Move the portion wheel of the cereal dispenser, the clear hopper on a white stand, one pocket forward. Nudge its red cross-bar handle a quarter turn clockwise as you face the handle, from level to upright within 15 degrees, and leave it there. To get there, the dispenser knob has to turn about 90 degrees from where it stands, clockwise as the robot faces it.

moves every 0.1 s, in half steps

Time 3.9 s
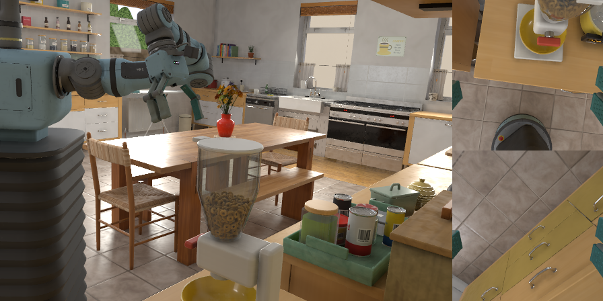C512 R315573399500600500600500508120e311534456 L480531473532590471447492416120e483505539

L500500500500500500460
L498512491497496497460
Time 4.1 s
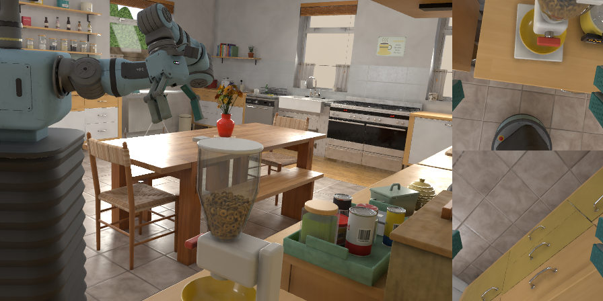C512 R315573399500600500600500508120e311534456 L481531473533590471447492416112e483505539

L497530479489488493460
L496544468484482491460
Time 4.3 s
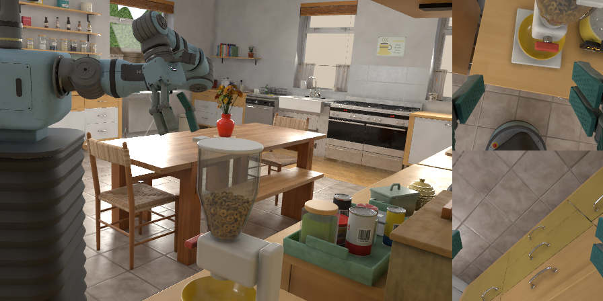C512 R315573400500600500600500508120e311534456 L480535470537587469452490413075e484508538

L496550462478478490463e501518488
L494554461473478491500e500510494
